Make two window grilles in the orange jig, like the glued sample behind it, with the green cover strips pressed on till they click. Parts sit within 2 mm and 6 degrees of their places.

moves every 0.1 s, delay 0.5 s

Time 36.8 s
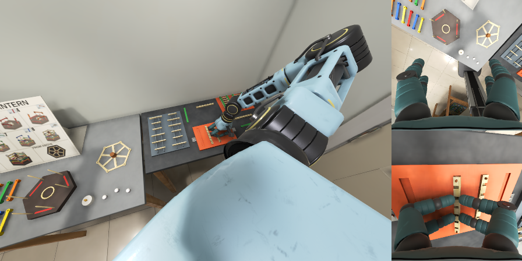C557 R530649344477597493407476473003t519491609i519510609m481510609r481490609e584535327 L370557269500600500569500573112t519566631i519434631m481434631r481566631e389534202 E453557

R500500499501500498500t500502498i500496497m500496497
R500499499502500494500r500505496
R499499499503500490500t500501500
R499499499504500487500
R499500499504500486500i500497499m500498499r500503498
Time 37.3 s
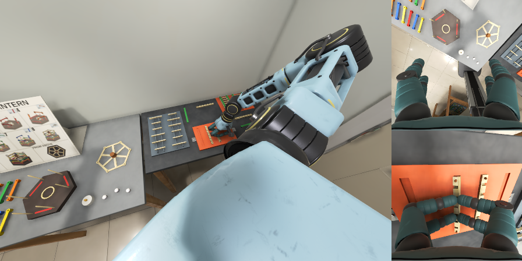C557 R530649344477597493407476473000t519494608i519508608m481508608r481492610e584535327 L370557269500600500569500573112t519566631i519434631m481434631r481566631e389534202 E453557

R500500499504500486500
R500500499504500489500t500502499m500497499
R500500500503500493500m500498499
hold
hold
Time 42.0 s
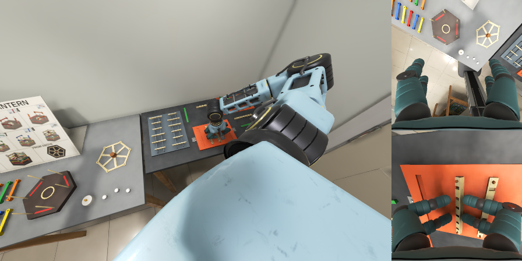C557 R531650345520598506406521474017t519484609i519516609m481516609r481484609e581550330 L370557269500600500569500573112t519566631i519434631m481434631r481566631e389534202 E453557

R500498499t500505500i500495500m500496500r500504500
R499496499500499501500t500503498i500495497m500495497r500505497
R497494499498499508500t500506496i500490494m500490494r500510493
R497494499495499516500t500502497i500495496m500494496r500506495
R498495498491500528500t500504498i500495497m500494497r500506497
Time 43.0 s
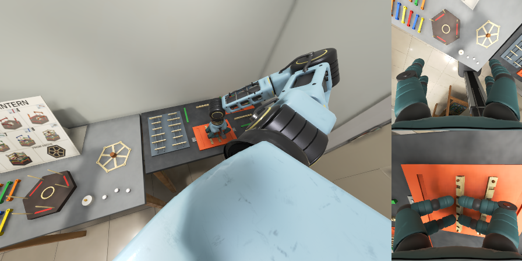C557 R531649344514599504405515472003t519489606i519509605m481508605r481492605e582546329 L370557269500600500569500573112t519566631i519434631m481434631r481566631e389534202 E453557

Ri500501501
hold
hold
hold
hold
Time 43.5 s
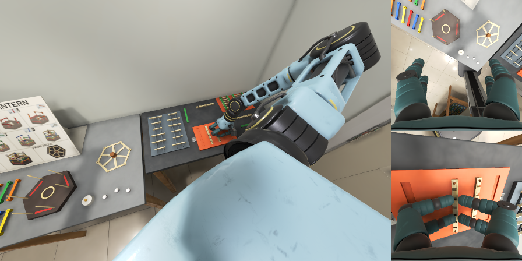C557 R530647343466593488410464474005t519489609i519510608m481510608r481490608e586533325 L370557269500600500569500573112t519566631i519434631m481434631r481566631e389534202 E453557

R501501499501500498500
R500504498501500497500
R499505498501500496500
R498506498501500496500
hold
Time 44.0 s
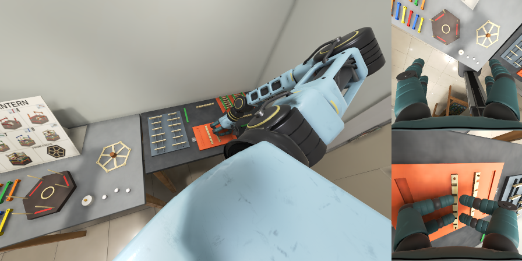C557 R530647344457590488414456475006t519489609i519511609m481511609r481489609e587535323 L370557269500600500569500573112t519566631i519434631m481434631r481566631e389534202 E453557

R499503499501500498500
R500502499
hold
hold
Rt500499500
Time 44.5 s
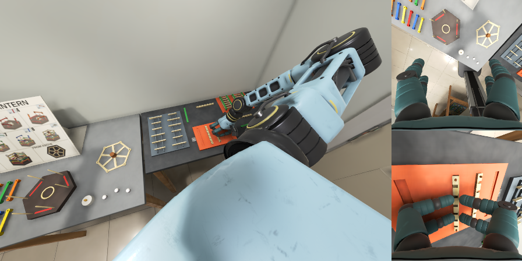C557 R529649344461591489412459475006t519489609i519511609m481511609r481489609e586535324 L370557269500600500569500573112t519566631i519434631m481434631r481566631e389534202 E453557

hold
hold
Rt500504501i500495500m500495500r500504501
hold
R500500498500500498500t500505500i500495500m500495500r500505500
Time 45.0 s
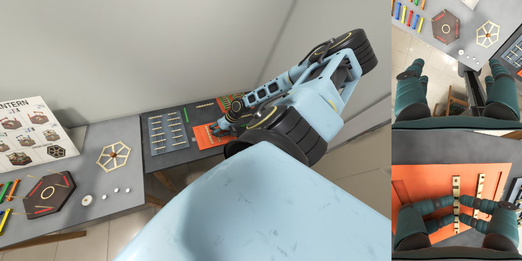C557 R529650344462592489412461475007t519489608i519511609m481511609r481489609e586536325 L370557269500600500569500573112t519566631i519434631m481434631r481566631e389534202 E453557

R500499498502500492500t500500499i500499499m500499499r500501499
R499500497503500486500t500501498i500498498m500498498r500503497
R498500497505500480500t500502497i500496497m500496497r500504496
R498500498507500477500
R498500498508500476500i500497498m500497498
R499501499508500477500m500498499
R499501500506500484500i500498499
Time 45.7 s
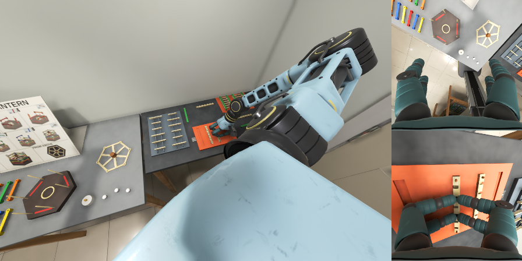C557 R529649344466593490410464474001t519491609i519508609m481508609r481491610e585536325 L370557269500600500569500573112t519566631i519434631m481434631r481566631e389534202 E453557

R499502500504501491500t500504497m500499500
hold
hold
Ri500499500r500506495
hold
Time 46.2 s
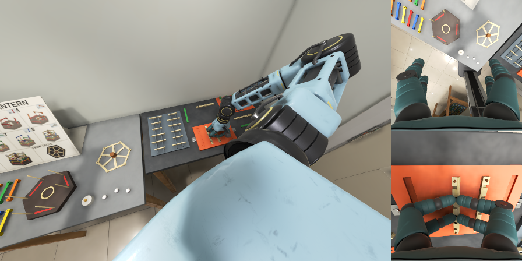C557 R530650344495600497404494472000t519491609i519507607m481507607r481491609e583539328 L370557269500600500569500573112t519566631i519434631m481434631r481566631e389534202 E453557

hold
R500501499
R501500499
R501500500
R502500500i500499501m500499501
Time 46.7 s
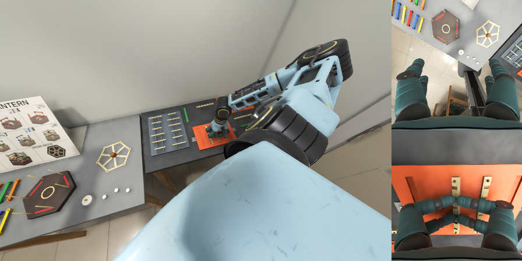C557 R529650344500600500404500473000t519491609i519507607m481507607r481491609e583542329 L370557269500600500569500573112t519566631i519434631m481434631r481566631e389534202 E453557

hold
R501501500
hold
Ri500496498m500496499
Rm500496498
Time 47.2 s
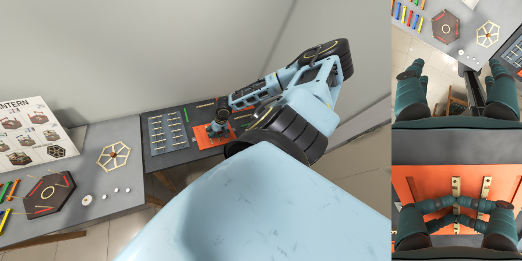C557 R530650344500600500404500473001t519491609i519508607m481508607r481491609e583541328 L370557269500600500569500573112t519566631i519434631m481434631r481566631e389534202 E453557

Rr500504497
R501501499i500496497
hold
Rt500501499i500497498m500497498r500503498
R501500499t500500499i500499499m500499499r500501499
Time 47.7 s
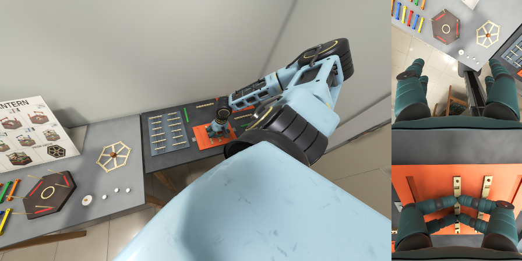C557 R530650345500600500404500473000t519492608i519509609m481509609r481493608e583541329 L370557269500600500569500573112t519566631i519434631m481434631r481566631e389534202 E453557

Rt500499500i500501500m500501500r500499500
R501499499t500497500i500504500m500504500r500497500
R501498500t500494500i500506500m500506500r500494500
R502490500t500490501i500511500m500511500r500490501
R504482502500502500500i500508500m500508500
R513476510500513500500t500495501i500505500m500505500r500494501
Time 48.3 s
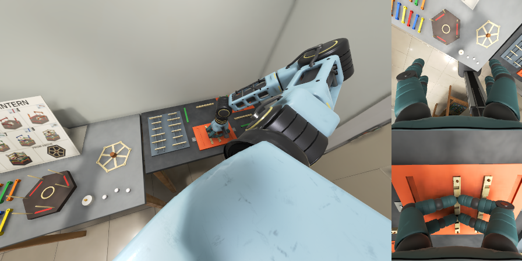C557 R530650344500600500404500473001t519492607i519509609m481509609r481492608e583541328 L370557269500600500569500573112t519566631i519434631m481434631r481566631e389534202 E453557

R523477518500526500500t500498501i500501500m500501500
R533482526500537500500
R540488530500542500500
R542492533500544500500
R543495533501545500500
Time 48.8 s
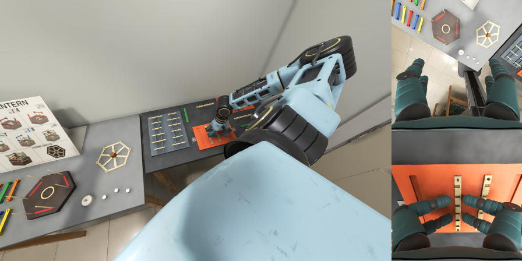C557 R530648345500600500404500473019t519483608i519518609m481518609r481484608e583539328 L370557269500600500569500573112t519566631i519434631m481434631r481566631e389534202 E453557

R543497534501545500500
R543499533501546500500
R543501533500545500500
R544503532500545499500
R543507531500545499500
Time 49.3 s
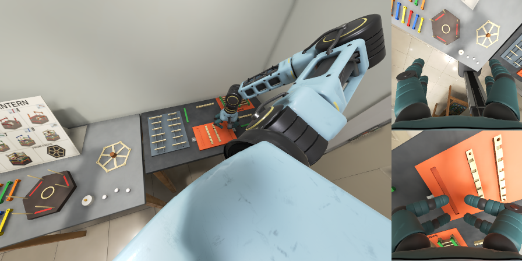C557 R542641354500600500401500517022t519481609i519519609m481519609r481482609e585529324 L370557269500600500569500573112t519566631i519434631m481434631r481566631e389534202 E453557

R540512529501544499500
R531520522501536500500
R521526514501526500500
R512524507
R505519503
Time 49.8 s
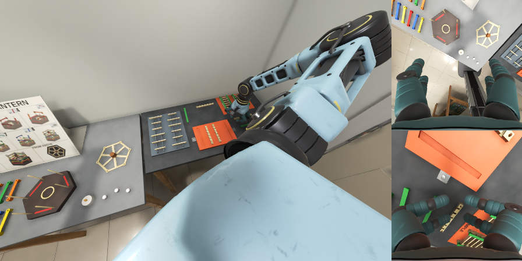C557 R559641367499600500429500571022t519481609i519519609m481519609r481481609e585529323 L370557269500600500569500573112t519566631i519434631m481434631r481566631e389534202 E453557

R502512500501502499500
R500508499
hold
hold
hold
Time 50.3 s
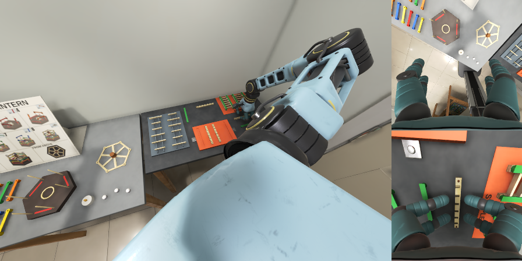C557 R571649376499600500468500595022t519481609i519519609m481519609r481481609e585537326 L370557269500600500569500573112t519566631i519434631m481434631r481566631e389534201 E453557

hold
R501500499t500505500i500495500m500495500r500505500
R501501499500501500500
Rt500505500i500495500m500495500r500505500
R501500498t500505500i500495500m500495500r500505500
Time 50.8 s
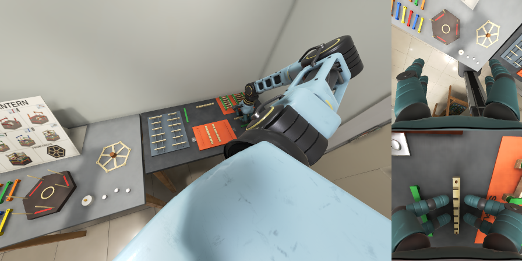C557 R572652376500600500470500595022t519481609i519519609m481519609r481481609e584540327 L370557269500600500569500573112t519566631i519434631m481434631r481566631e389534202 E453557

Rt500505500i500495500m500495500r500505500
Rt500505500i500495500m500495500r500505500
R500499499i500497500m500495500r500505500
Rt500501499i500498498m500498498r500501499
Rt500502497i500496496m500496496r500503497
Rt500502498
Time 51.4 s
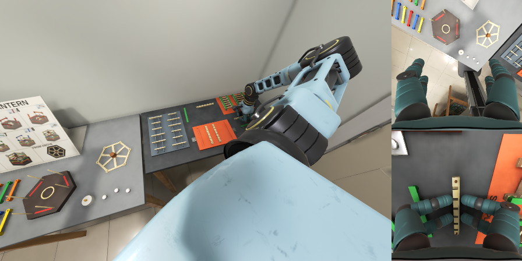C557 R572653376500600500471500596010t519487609i519514609m481514609r481487609e584540327 L370557269500600500569500573112t519566631i519434631m481434631r481566631e389534202 E453557

R500499499t500501499i500497498m500497498
R500498499
R500497499t500502500i500498500r500503499
R500494499m500498500
R499486498t500502499
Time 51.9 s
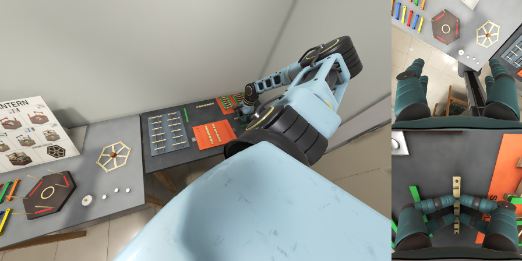C557 R572653376500600500471500596003t519491609i519510609m481510609r481490609e584540327 L370557269500600500569500573112t519566631i519434631m481434631r481566631e389534202 E453557

R496477497500498500500i500497499m500497499r500503498
R486468490500488500500
R473464482500476500500m500497498
R457470471500464500500
R443480463500457500500i500497498
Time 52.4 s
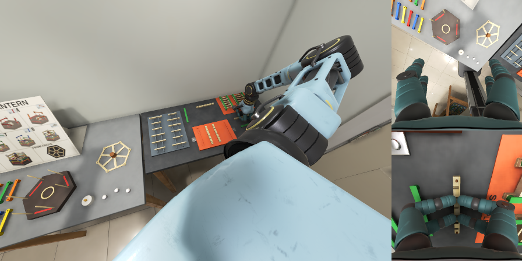C557 R572652376500600500471500596001t519492608i519509608m481509608r481492608e584539327 L370557269500600499569500573112t519566631i519434631m481434631r481566631e389534201 E453557

R434489458499454500500
R430494457499453501500
R429496456499452501500
R428498456500452501500
R429499456500452501500
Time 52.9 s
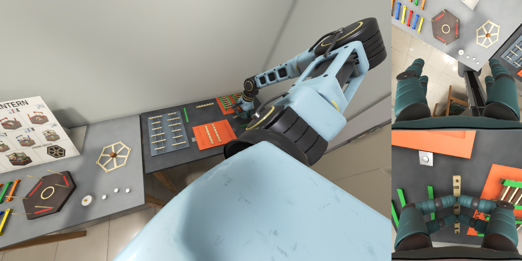C557 R565642372500600501453500588001t519492608i519509609m481509609r481492608e585530324 L370557269500600499569500573112t519566631i519434631m481434631r481566631e389534202 E453557

R431501457500453501500
R433504459500454501500
R437508462500456500500
R449515470500465500500
R465521478500476501500
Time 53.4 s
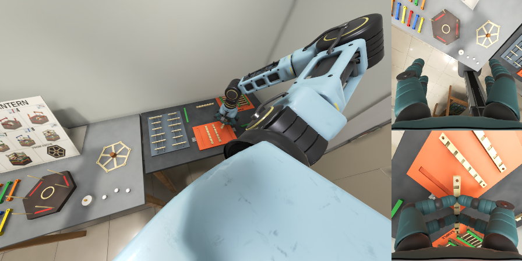C557 R539639356500600500410500543001t519492608i519509609m481509608r481492608e584531325 L370557269500600499569500573112t519566631i519434631m481434631r481566631e389534202 E453557

R481520487500487501500
R492515493r500502499
R497508497
R499504498
R500502499
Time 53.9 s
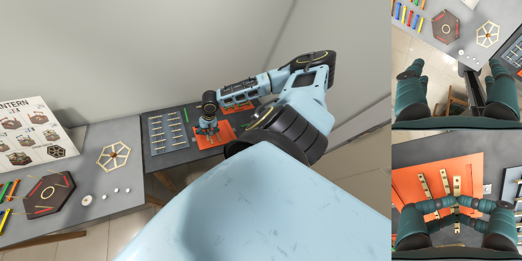C557 R513641341500600500401500484000t519492608i519509609m481509608r481492608e580550331 L370557269500600500569500573112t519566631i519434631m481434631r481566631e389534202 E453557

hold
hold
hold
hold
hold
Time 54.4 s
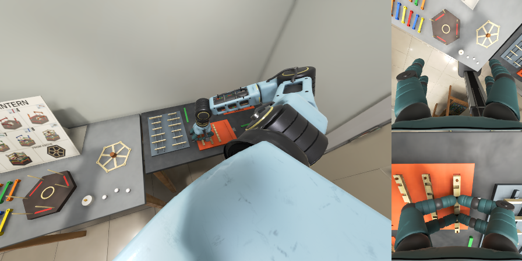C557 R508647338500600500404500472000t519492608i519509609m481509608r481492608e577559331 L370557269500600500569500573112t519566631i519434631m481434631r481566631e389534202 E453557

R500500499
R500501499
R500503499
R501503499
R501503499
R501503499
R500503499
R500503498
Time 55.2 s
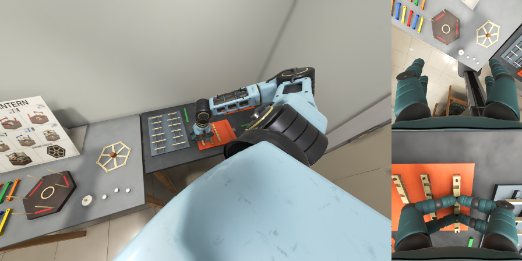C557 R508648338499600500404499473001t519492608i519509609m481509609r481492608e577559331 L370557269500600500569500573112t519566631i519434631m481434631r481566631e389534202 E453557

R500502498
R500502499
R500502499
hold
hold
